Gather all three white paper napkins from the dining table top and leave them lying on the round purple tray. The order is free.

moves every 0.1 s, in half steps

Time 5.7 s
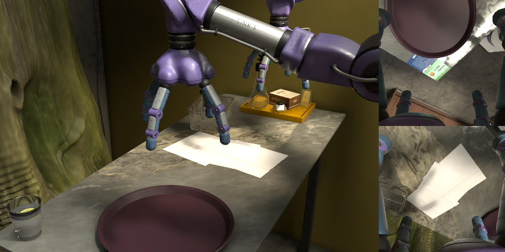C523 R572599591500600500442500418195t500390679i609500679m500609679r391500679 L497590466500600500558500582195t500610679i610500679m500390679r390500679

hold
hold
R499504494498498500500
R495508487494496503500
R492512477489492506500
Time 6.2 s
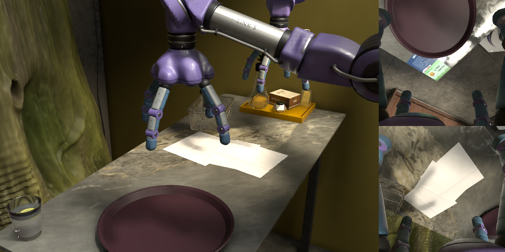C523 R571600589499600497444497417195t500390679i609500679m500609679r391500679 L497590466500600500558500582195t500610679i610500679m500390679r390500679

R490516469486488511500
R488520460482486514500
R484522450481484516500
R478522441477484519500
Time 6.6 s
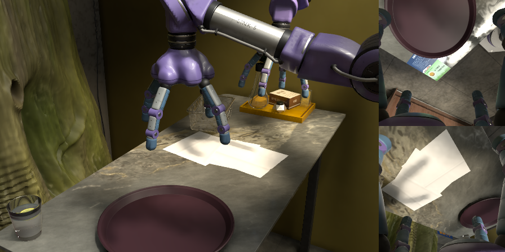C523 R568605579490598484454481413195t500390679i609500679m500609679r391500679 L497590466500600500558500582195t500610679i610500679m500390679r390500679

R475520436474482523500
R472516430473482530500
R467510425472482534500
R462504422471484538500
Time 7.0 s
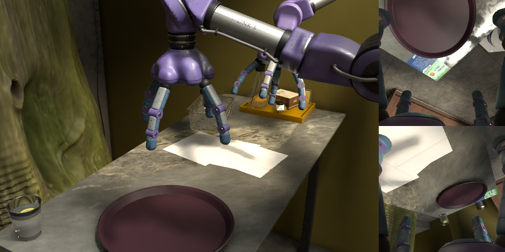C523 R561607563473589463473456414195t500390679i609500679m500609679r391500679 L497590466500600500558500582195t500610679i610500679m500390679r390500679

R460498422471488540500
R458490422472490544500
R454482430475494548500
R453474436477498549500
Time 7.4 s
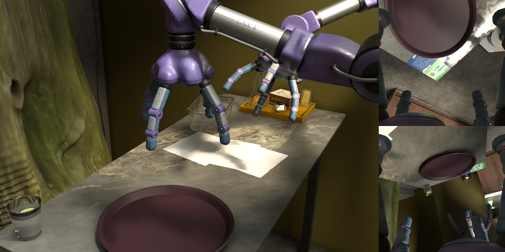C523 R553605549454572448493438422195t500390679i609500679m500609679r391500679 L497590466500600500558500582195t500610679i610500679m500390679r390500679

R452468444479504549500
R452464454481510549500
R455464468483516548500
R460464481486522545500
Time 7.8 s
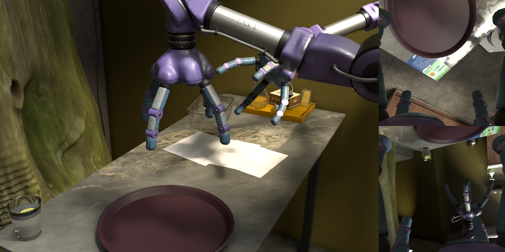C523 R541595539428540444514429431195t500390679i610500679m500609679r391500679 L497590466500600500558500582195t500610679i610500679m500390679r390500679

R464468493492526540500
R470472502494528534500
R476478511496532529500
R481488516496534523500
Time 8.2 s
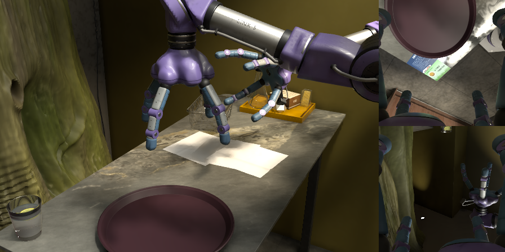C523 R535589540410520460516431430195t500390679i610500679m500609679r391500679 L497590466500600500558500582195t500610679i610500679m500390679r390500679

R488496521499534516500
R494504522500532510500
R498512521503530504500
R501516518504528499500
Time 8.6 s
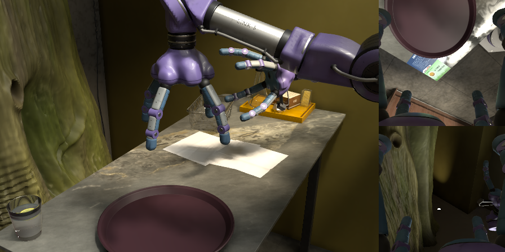C523 R533590546403515481504432426195t500390679i610500679m500609679r391500679 L497590466500600500558500582195t500610679i610500679m500390679r390500679

R507522517504526497500
R511526512503524493500
R512528510504520491500
R511526504504516489500
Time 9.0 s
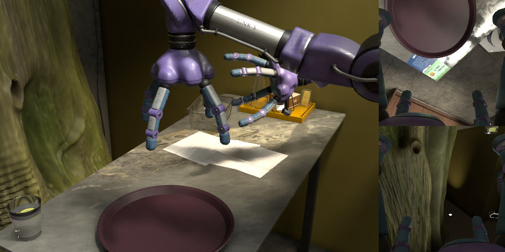C523 R536596549402520498489435425195t500390679i610500679m500609679r391500679 L497590466500600500558500582195t500610679i610500679m500390679r390500679

R513526502502512489500
R514524499502510489500
R512522500502508489500
R510518498502506491500
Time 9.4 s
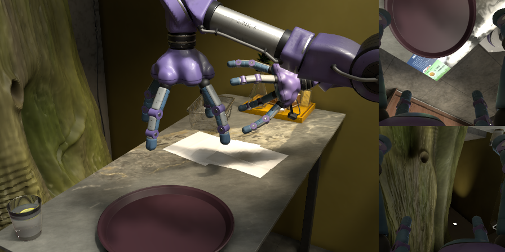C523 R538600549404526504479437425195t500390679i610500679m500609679r391500679 L497590466500600500558500582195t500610679i610500679m500390679r390500679

R507514497501504494500
R506510497501502494500
hold
hold
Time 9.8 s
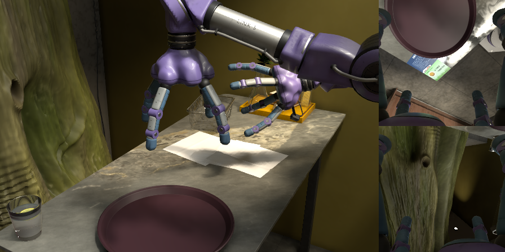C523 R539603548405530506476438425195t500390679i610500679m500609679r391500679 L497590466500600500558500582195t500610679i610500679m500390679r390500679

R500500500
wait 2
R495512517499500486500t500507500i493500500m500493500r507500500 L493502485500498500500
R488522533499500472500t500512500i488500500m500488500r512500500 L486504470498496500500
R485526540499498465500t500511500i489500500m500489500r511500500 L479506453498494500500
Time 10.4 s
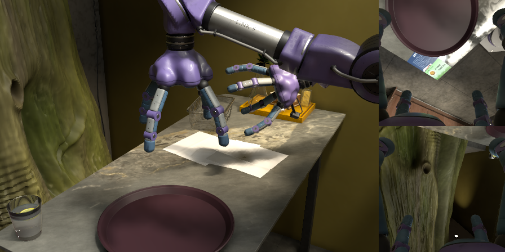C523 R539605551407536506471440425190t500395679i605500679m500605679r395500679 L496590464500600500557500582195t500610679i610500679m500390679r390500679

R487524537499498464500t500508500i489500500m500489500r511500500 L477506445498492500500
R487524537499498464500t500505500i489500500m500489500r511500500 L476506439496490501500
R486526535499498464500t500505500i489500500m500489500r511500500 L476506441496490501500
R489528537499498464500t500506500i489500500m500489500r511500500 L478506441496492501500
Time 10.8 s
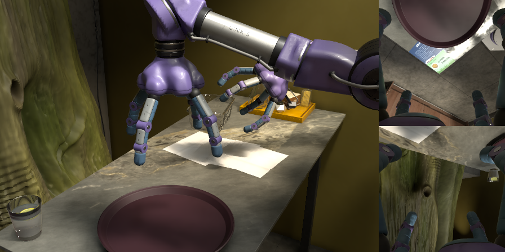C523 R536611559419559504458448425163t500406679i590500679m500590679r410500679 L491592452500600497552502585195t500610679i610500679m500390679r390500679

R488526535499498464500t500507500i489500500m500489500r511500500 L480506439496492501500
R486526535499498464500t500508500i489500500m500489500r511500500 L480506439496492499500
R486528535501498465500t500509500i496500500m500496500r504500500 L480506441496492499500
R486530533501500465500t500509500i496500500m500496500r504500500 L482506440498492500500
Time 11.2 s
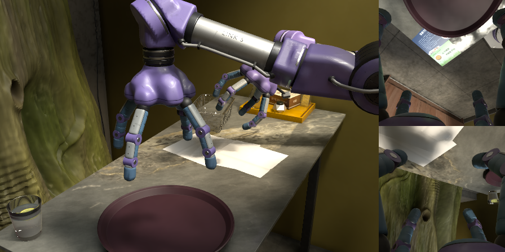C523 R534618568440580502447462425139t500417679i576500679m500576679r424500679 L486593438500600494546505589195t500610679i610500679m500390679r390500679

R486532533499500464500t500509500 L484506438498490500500
R486534531499500464500t500502500i490500499m500490499r510500499 L484506438496490501500
R486536531501500463500t500501500i499500500m500499500r501500500 L482504438496492501500
R487538529501500463500t500505499i493500499m500493499r507500499 L486502440496492501500
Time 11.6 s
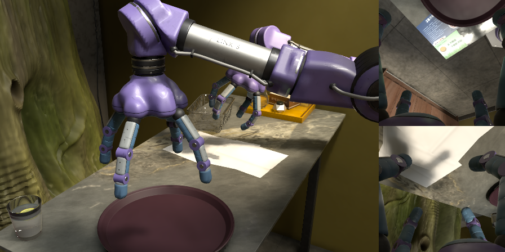C523 R532625574462593500440475424127t500424679i570500679m500570679r430500679 L482594425500600492540507591195t500610679i610500679m500390679r390500679

R485544527501500465500t500503499i504500500m500504500r496500500 L488500437496492501500
R482568534502500469500t500501500 L488500439496492501500
R481590538503500471500 L486500440496492501500
R484596536503500473500 L489500441496490501500
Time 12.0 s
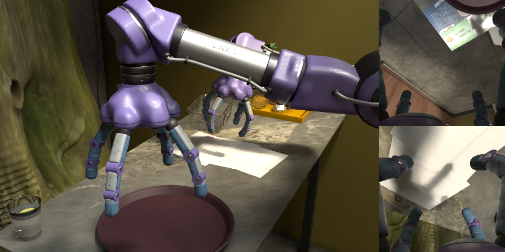C523 R529639581485599498437489423127t500426679i573500679m500573679r427500679 L480594412501599490534509593195t500610679i610500679m500390679r390500679

R491586526504500477500 L491500443498492500500
R494570520505502483500 L492502449498494500500
R495554515504502489500 L494502458498494500500
R498532509503502493500 L496502478
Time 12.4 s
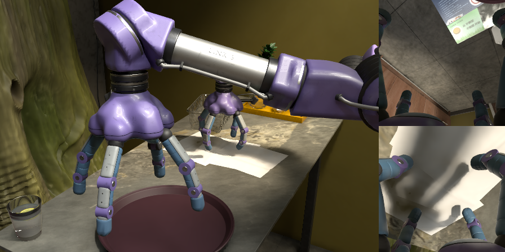C523 R528653585498600498437497423128t500426679i574500679m500574679r426500679 L478595402501599489530511595195t500610679i610500679m500390679r390500679

L498500492
hold
R500500502502500502500
hold
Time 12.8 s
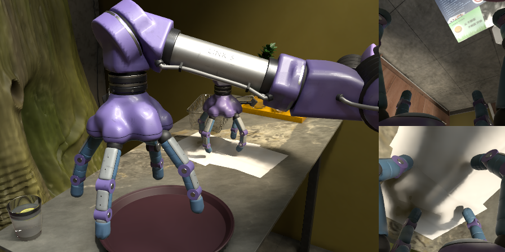C523 R528656586500600499436499423128t500426679i574500679m500574679r426500679 L477595400501599488529511595195t500610679i610500679m500390679r390500679

hold
R502504500
R504516497502500500500
R507528497
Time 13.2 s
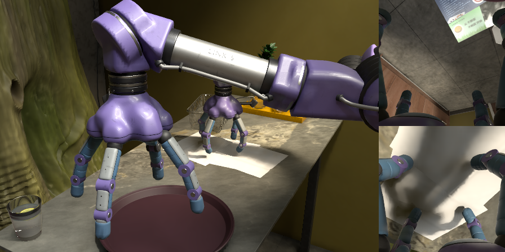C523 R528657586500600500436500423128t500426679i574500679m500574679r426500679 L478595400501599488529511595195t500610679i610500679m500390679r390500679

R506530497
R502524500
R500516500
R502514500i499501501
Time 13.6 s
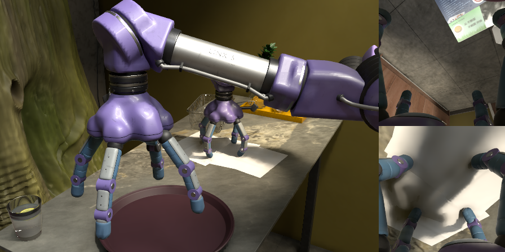C523 R529660586500600500436500423127t500426679i575499678m501573678r427500678 L478595400501599488529511595195t500610679i610500679m500390679r390500679

R504510497
R504508497t500505500i494501501m499495501r505500501
R502506498
Rt500510500i489501500m500489500r511500500
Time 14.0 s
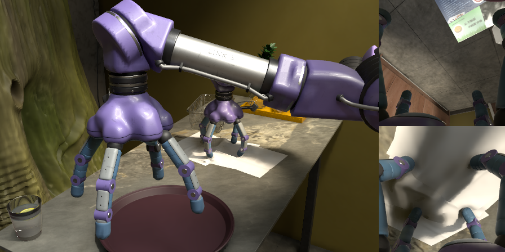C523 R529660586500600500436500423121t500430679i572500679m500571679r429500679 L478595400501599488529511595195t500610679i610500679m500390679r390500679

Rt500504499i493500499m500493499r506500499
Rt500515498i478500497m500479497r521500497
Rt500524495i466500492m500466492r534500492
Rt500527493i464500489m500464489r536500489
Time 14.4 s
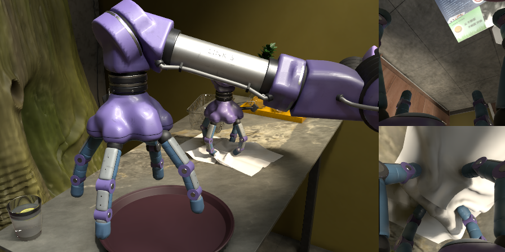C523 R529660586500600500436500423081t500448677i549500676m500549676r451500676 L478595400501599488529511595195t500610679i610500679m500390679r390500679

Rt500523493i471500490m500471490r529500490
R500502500t500512498i488500498m500488498r512500498
R500504500t500501503i503500505m500503505r497500505
R500506500t500494506i512500509m500512509r488500509
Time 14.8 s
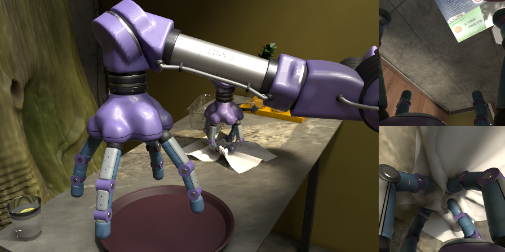C523 R529661585500600500436500423037t500468672i526500670m500525670r475500670 L478595400501599488529511595195t500610679i610500679m500390679r390500679

R498506500t500490506i517500508m500517508r483500508
R500508502t500491505i512500505r488500505
Rt500494504m500508504
R504512499
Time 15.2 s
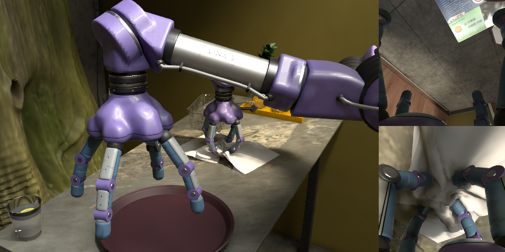C523 R528660586500600501436500423055t500463677i538500677m500538677r461500677 L478595400501599488529511595195t500610679i610500679m500390679r390500679

R504510499t500495502i505500502m500505502r496500502
R506510499t500491502i507500502m500508502r494500502
R506508499t500490501i508500501m500510501r492500501
Rt500491501i508500501m500509501r492500501
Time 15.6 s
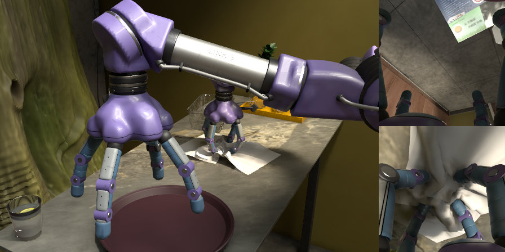C523 R529660586500600501436500423066t500457678i543500678m500542678r457500679 L478595400501599488529511595195t500610679i610500679m500390679r390500679

Rt500493500i507500501m500508501r493500500
R502508500t500502501i499500502m500499502r502500501
Ri498500501m500497501
R502508500t500509501i492500501m500492501r509500501
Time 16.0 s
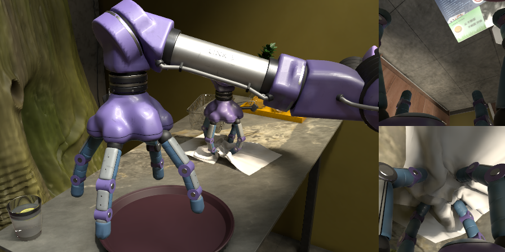C523 R529660586500600500436500423070t500455679i545500679m500544679r455500679 L478595400501599488529511595195t500610679i610500679m500390679r390500679

R502508500t500505498i493500498m500493498r507500498
Rt500514495i479500493m500479493r521500492
R502506500t500522490i469500485m500469485r531500484
Rt500521491i471500486m500471485r529500485
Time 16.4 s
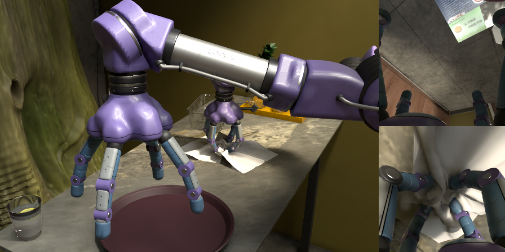C523 R529661586500600500436500423031t500472674i524500672m500523672r477500671 L478595400501599488529511595195t500610679i610500679m500390679r390500679

R500502500t500513494i482500491m500482491r518500491
R500504500t500507498i491500497m500491497r509501498
R500506500i491501497m500491497
R500506500t500506499i489501496m500489496r511501496
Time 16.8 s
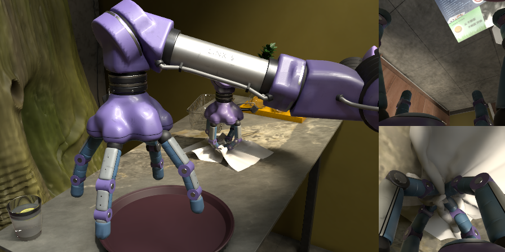C523 R529662586500600500436500423010t500483670i514499669m500513669r487499668 L478595400501599488529511595195t500610679i610500679m500390679r390500679

R500506500t500507498i488501494m500488494r512501494
R500506500
R500508500t500505498i490501495m500491495r509501496
Rt500502501i495501499m500495499r505501499
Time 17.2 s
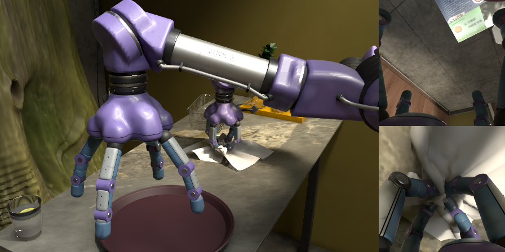C523 R529662586500600501436500423009t500484671i513499670m500513671r487499670 L478595400501599488529511595195t500610679i610500679m500390679r390500679

Rt500499502i499501501m500499501r501501501
Rt500500501i497501499m500496499r503501499
R502508500t500508496i486500491m500485491r514501492
Rt500511494i482500488m500482488r518501489
Ri482501489m500482488r518501489
R502506498
Rt500511494
Ri482501488m500481488
Rr519500488
Ri481500488
hold
Rt500512493
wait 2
Rm500480487
hold
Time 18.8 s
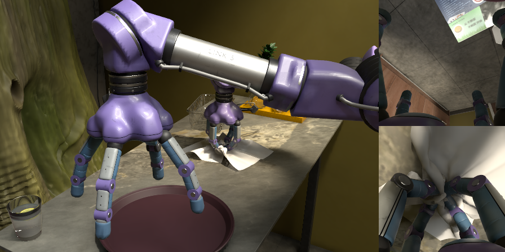C523 R529661586500600501436500423008t500485673i513499672m500513672r487499672 L478595400501599488529511595195t500610679i610500679m500390679r390500679

R500496500500500500500
R500482500r520501488
R502464498i480501487
R502442498r520501487
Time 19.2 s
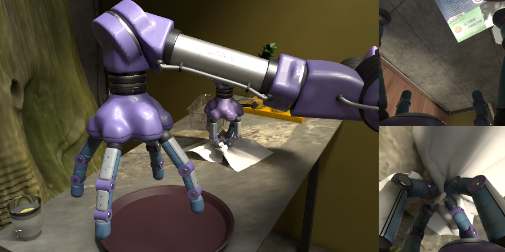C523 R529656585500600501436501423008t500484673i513499673m500512673r487499672 L478595400501599488529511595195t500610679i610500679m500390679r390500679

R500426498498500498500t500513493
R497412496t500513492
R494404491m500479486
R490404482t500513492i479501486r521501486
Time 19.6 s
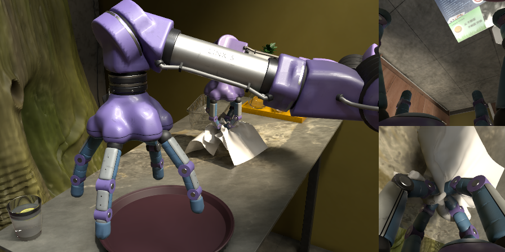C523 R528637584500600501436500423008t500485674i513499673m500513673r487499673 L478595400501599488529511595195t500610679i610500679m500390679r390500679

R486408472
R483416463
R481426457t500514492
R482438459498500498500
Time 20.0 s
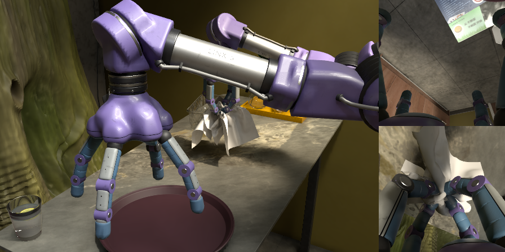C523 R525621576500600500436500423008t500485674i513499673m500513673r487499673 L478595400501599488529511595195t500610679i610500679m500390679r390500679

R485454464
R490476480m500478485
R497492493
Rr522500486
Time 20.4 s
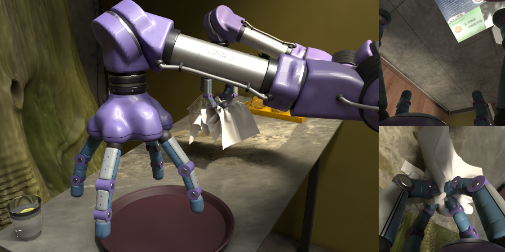C523 R523616572500600500436500423008t500485674i513500673m500513673r487500673 L478595400501599488529511595195t500610679i610500679m500390679r390500679

hold
Rt500514491
Ri478500485
hold
